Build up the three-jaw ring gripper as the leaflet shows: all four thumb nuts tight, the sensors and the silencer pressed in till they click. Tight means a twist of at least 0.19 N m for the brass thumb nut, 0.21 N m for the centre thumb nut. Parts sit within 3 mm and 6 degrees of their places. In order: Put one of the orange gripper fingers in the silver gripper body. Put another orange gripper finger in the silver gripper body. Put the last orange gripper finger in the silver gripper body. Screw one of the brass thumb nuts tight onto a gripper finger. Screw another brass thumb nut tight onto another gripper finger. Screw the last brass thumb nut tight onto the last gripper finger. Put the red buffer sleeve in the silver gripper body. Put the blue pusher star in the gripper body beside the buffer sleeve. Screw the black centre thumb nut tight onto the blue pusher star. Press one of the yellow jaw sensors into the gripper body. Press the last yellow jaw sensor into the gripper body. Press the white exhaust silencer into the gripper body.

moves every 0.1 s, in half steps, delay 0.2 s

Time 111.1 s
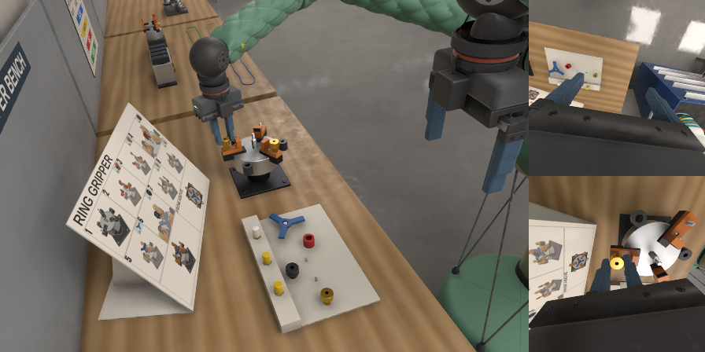C537 R462632464500600500590500544024e543561562 L555576351500600501524501403110e661541285

R503496500500540500500
R503496500500510500500
hold
hold
R503496500500500500510
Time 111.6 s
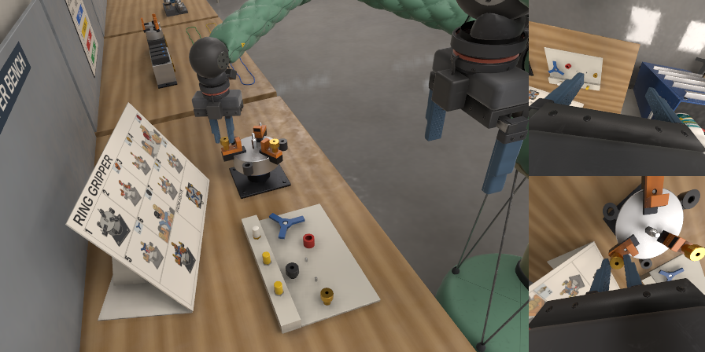C537 R462632464500600500599500486024e544557560 L554576351500600501524501403110e661541285

R503496500500500500507
hold
hold
R502498503500474500500
R501498504500430500500
R501498504499400498500e487528492
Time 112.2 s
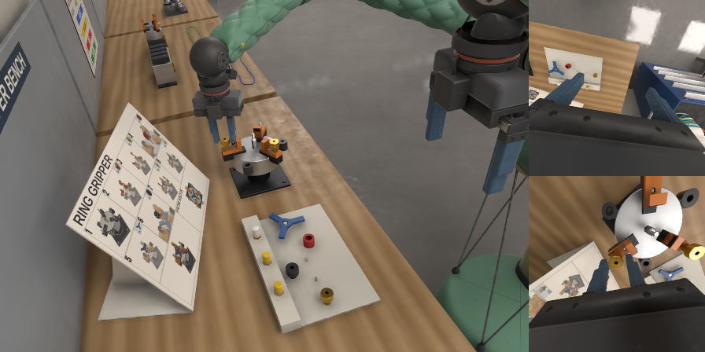C537 R462632464500600500599500486031e544557560 L555576351500600501524501403110e661541285

R502498503499390498500
R501496502498388501500
R501496502498390501500
R502498503500388500500e487530492
R502498503500388500500
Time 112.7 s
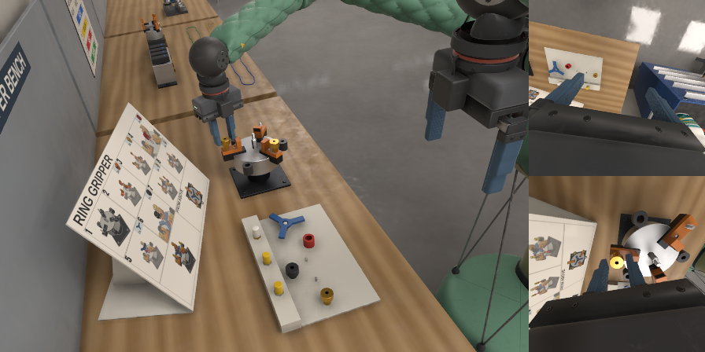C537 R462632464500600500575500566031e543562562 L555576351500600501524501403110e661541285

R503498500500390500500
R503498500500388500500e489524488
R501496502498388501500
R502496503498390501500
R502498503500390500500
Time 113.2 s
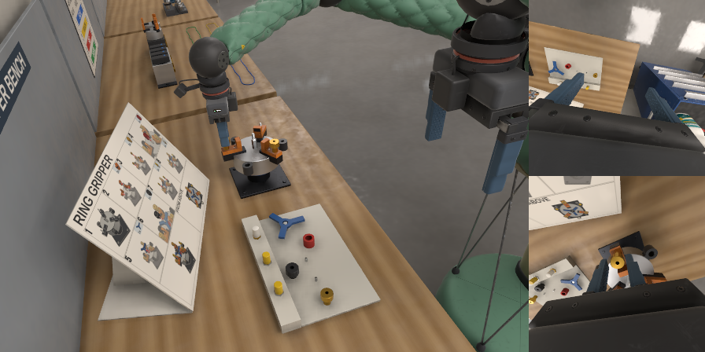C537 R462632464500600500480500598031e542568563 L555576351500600501524501403110e661541285

R502498503500390500500e488524486
R501498502500388500500
R501498502500388500500
R502498503500392500500e491518487
R502496503500388500500
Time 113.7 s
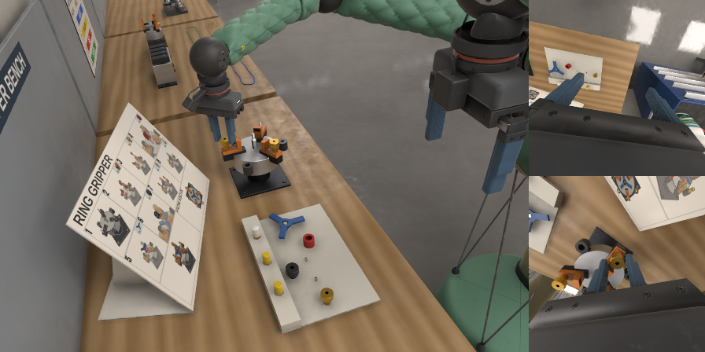C537 R462632464500600500405500531031e541573564 L555576351500600501524501403110e661541285

R501496502500390500500
R501498502500388500500
R501498502500388500500e491520487
R502498503500388500500
R504498502500390500500
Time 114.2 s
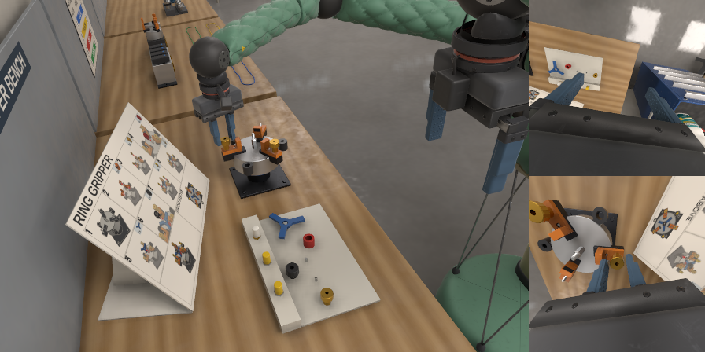C537 R462632464500600500425500434031e540577565 L555576351500600501524501403110e661541285

R501498502500390500500e490520485
R501496502500388500500
R501496502500388500500e491514484
R502500503500416500500
R501498502500460500500
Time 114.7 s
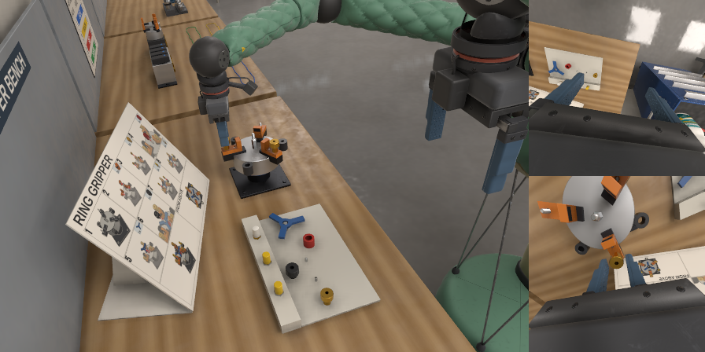C537 R462631464500600500520500402031e540580565 L555576351500600501524501403110e661541285

hold
hold
R504496502500500500469
hold
hold
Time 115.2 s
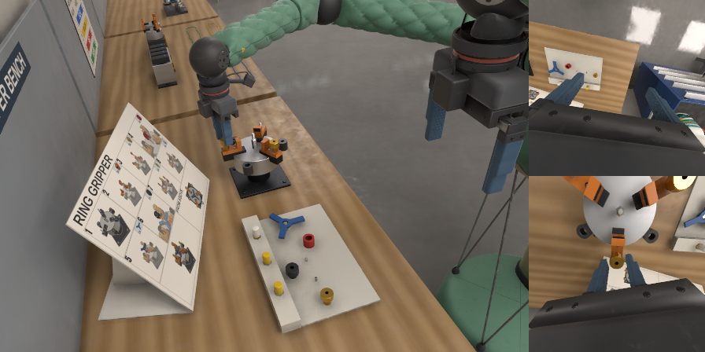C537 R462632464500600500555500417031e539581565 L555576351500600501524501403110e661541285

hold
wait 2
R503498500500524500500
R503498500500568500500
R503498500500598500500e496494483
R503498500500608500500
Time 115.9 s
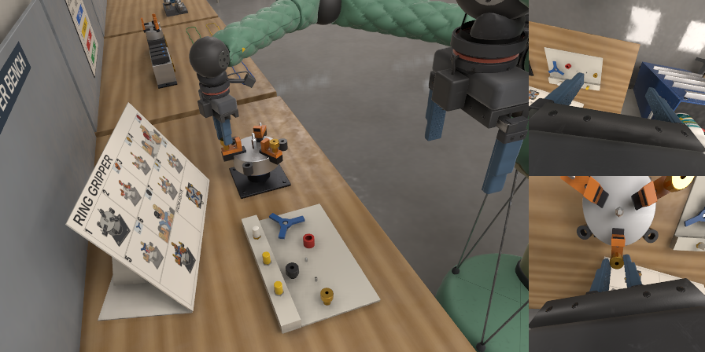C537 R462632464500600500550500413024e539581565 L555576351500600501524501403110e661541285

R501498502500606500500
R501498502500608500500
R501498502500608500500e496492483
R503498500500610500500
R503498500500606500500
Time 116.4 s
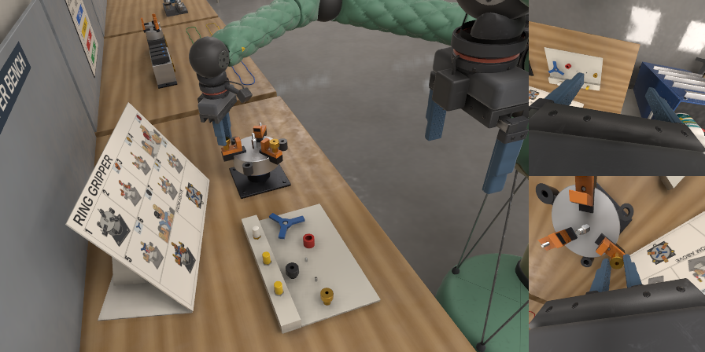C537 R462632464500600500457500410024e540578565 L555576351500600501524501403110e661541285

R503496500500606500500
R503496500500608500500e496492483
R503496500500608500500
R503496500500608500500
R503496500500608500500e496492483
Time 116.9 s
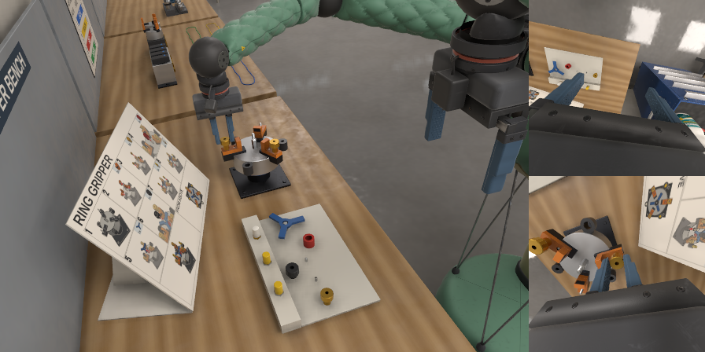C537 R462632464500600500401500489024e541574565 L554576351500600501524501403110e661541285

R504496502500606500500
R504496502500608500500
R503496500500608500500e496490481
R503496500500610500500
R503496500500608500500
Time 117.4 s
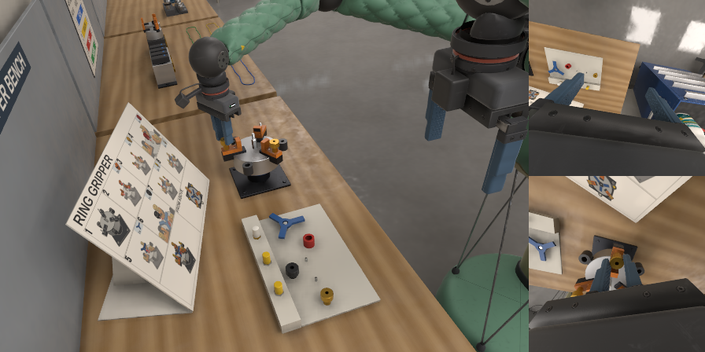C537 R462632464500600500437500578024e541571564 L554576351500600501524501403110e661541285

R503496500500608500500e495490479
R503496500500590500500
R503496500500562500500
R503496500500532500500
R501496502500516500500
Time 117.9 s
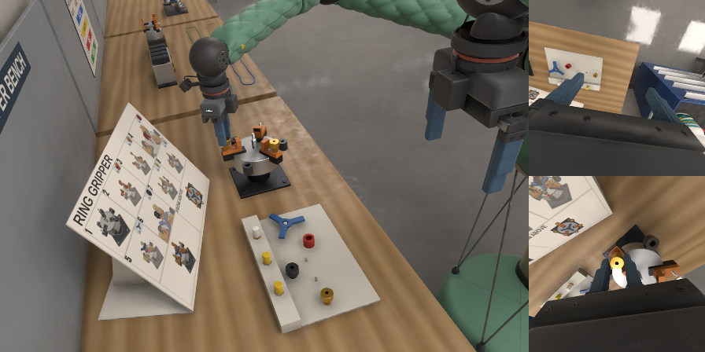C537 R462632464500600500529500596025e542566563 L555576351500600501524501403110e661541285

hold
hold
R501496502500526500500
R501496502500552500500
R501496502500560500500e496494481
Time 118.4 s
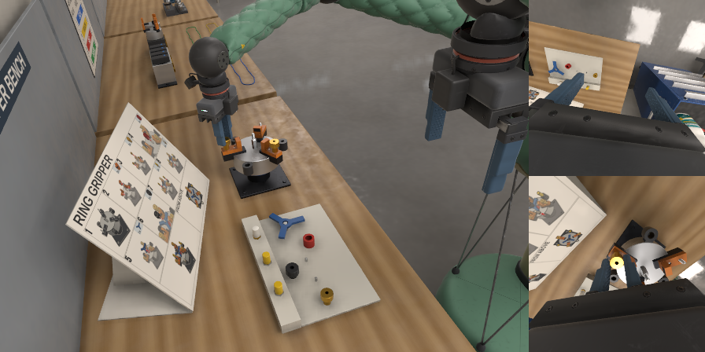C537 R462632464500600500544500590024e542565563 L555576351500600501524501403110e661541285

R501496502500558500500
R501496502500548500500
R501496502498536501500
R501496502500522503500
R502496503501510502500
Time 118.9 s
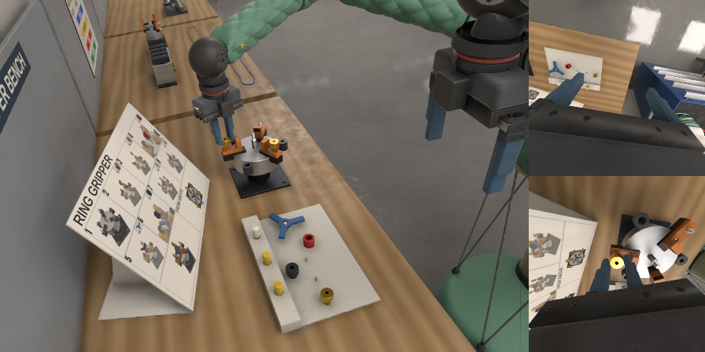C537 R462632464501600500581499559025e543562562 L555576351500600501524501403110e661541285

R501496502500504500500
hold
hold
R501496502500500500510
R501496502500500500508
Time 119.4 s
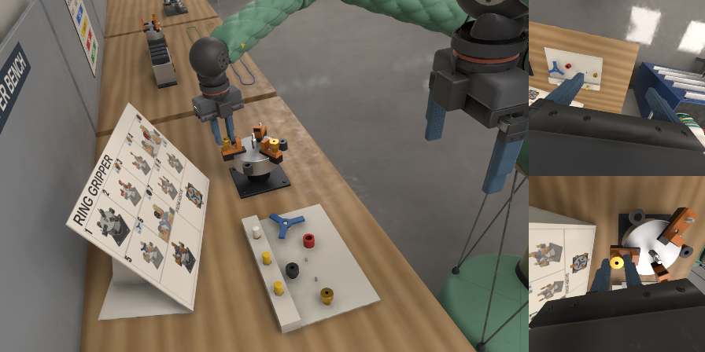C537 R462632464500600500586500551024e543562562 L555576351500600501524501403110e661541285

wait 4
R502498503
hold
hold
hold
R502492503
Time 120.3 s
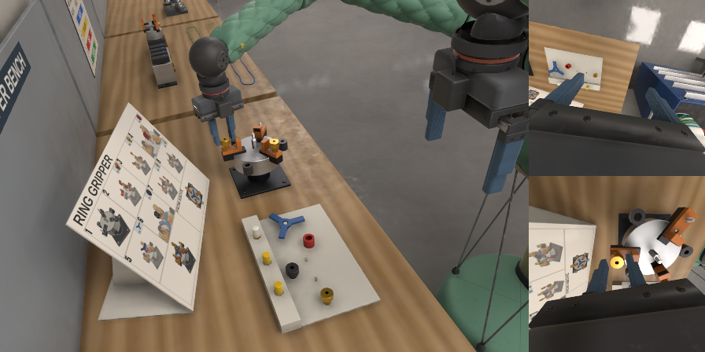C537 R462632464500600500586500551032e543562561 L555576351500600501524501403110e661541285

R504484502
R507474495500496500500
R510470486500490500500
R516472471500478500500
R525474455500468500500
R535484439500456500500
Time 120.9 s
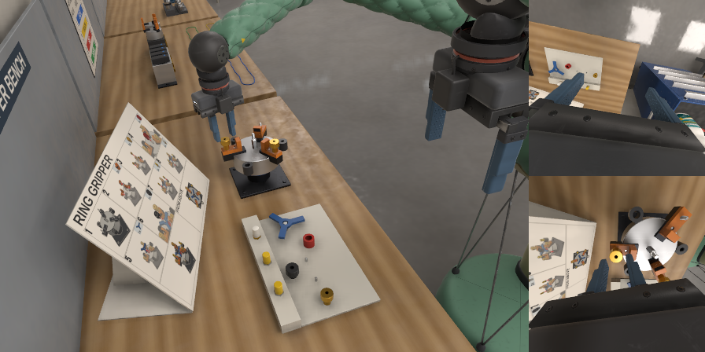C537 R463628463500600500585500553032e544560561 L555576351500600501524501403110e661541285

R543492423500444500503e481504445
R550506408500434500500e478512437
R558516395498426501500e474520428
R560522391499422498500e473526421
R559520392499422498500e476526417
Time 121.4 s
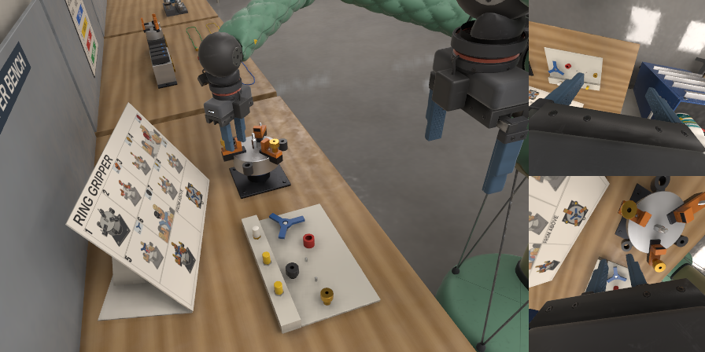C537 R472625444500600501552499585035e541559551 L555576351500600501524501403110e661541285

R560522391498422501500
R558522395498424501500
R559520392500422500500
R560524391499420498503
R559522392497424500500e487532399
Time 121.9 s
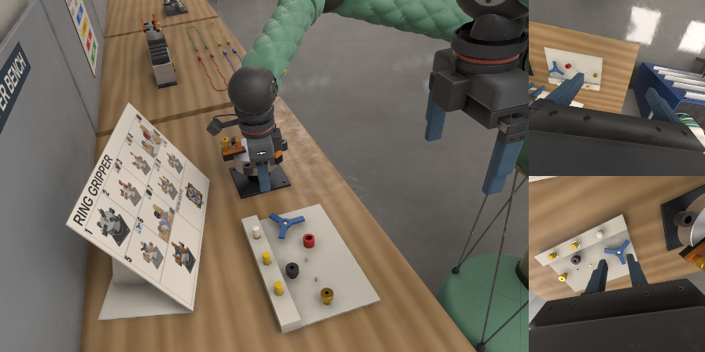C537 R488631414500600500481500598035e536564532 L554576351500600501524501403110e661541285

R560524391498422501500
R557522396498426501500
R554526403500430500500
R546530419500440500500
R537532435498450501500
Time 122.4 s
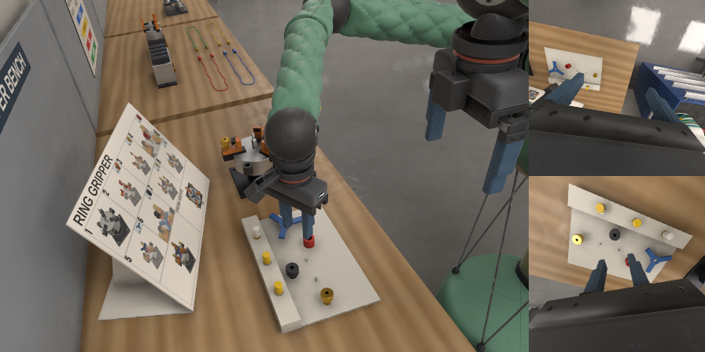C537 R504639384500600500420500560038e534570507 L555576351500600501524501403110e661541285

R530534449497462500500
R519528467497476500500
R513524484500486500500
R507518495500494500500
R503510500
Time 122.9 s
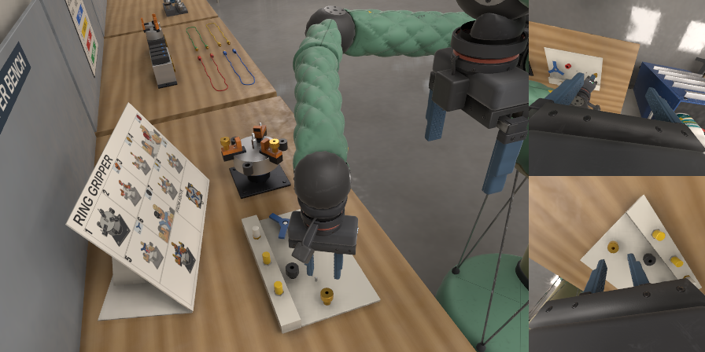C537 R513648367500600500402500522038e534578492 L555576351500600501524501403110e660541285

hold
R502498503
hold
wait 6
R501504502
R503512500
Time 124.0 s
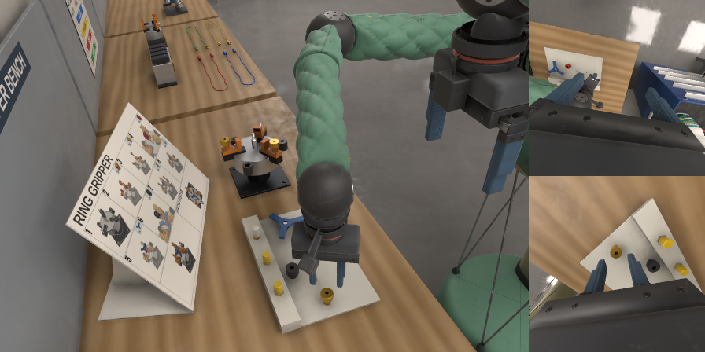C537 R514651366500600500402500519038e534580491 L555576351500600501524501403110e660541285

R504524499
R503532498
R502532499
R501524502
R502512503
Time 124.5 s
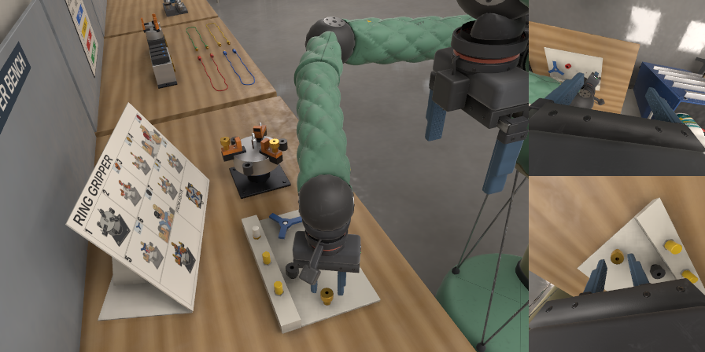C537 R514658365500600500402500519038e534583490 L555576351500600501524501403110e660541285

R502504503
hold
R501496502500500500462
hold
hold
hold
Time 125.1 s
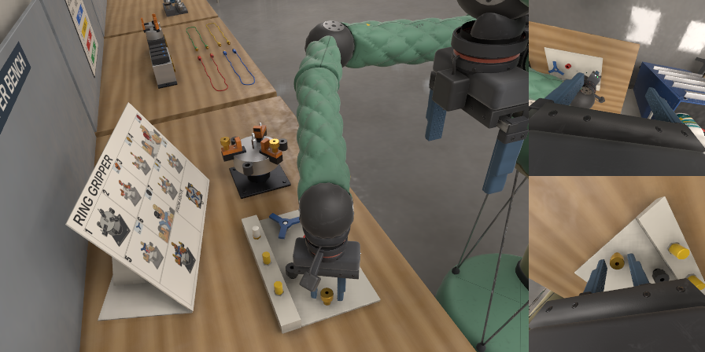C537 R514661365500600500402500519038e533585489 L555576351500600501524501403110e660541285

hold
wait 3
R502490503
R502480503
R502464503
R502450503e506478488
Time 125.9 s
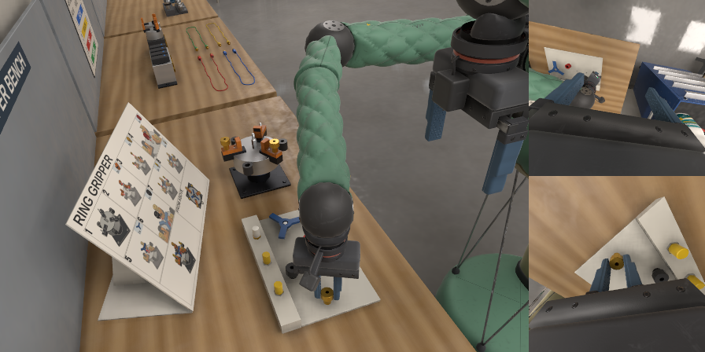C537 R514660365500600500402500519024e533585489 L555576351500600501524501403110e660541285

R501434504500498500500e507472490
R500420507500496500500
R496416522500488500500
R493422539500480500500
R487434561500470500500
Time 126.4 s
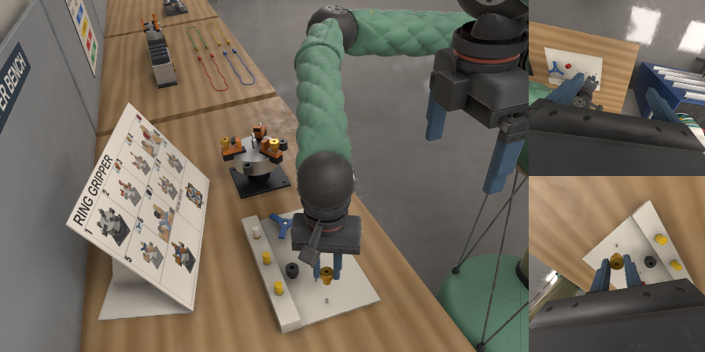C537 R514644366500600500401500517024e535577491 L555576351500600501524501403110e660541285

R482446579500458500500
R478460597500446500500
R477472609500440500500
R473480622500434500500
R473482624502432499500e499516599
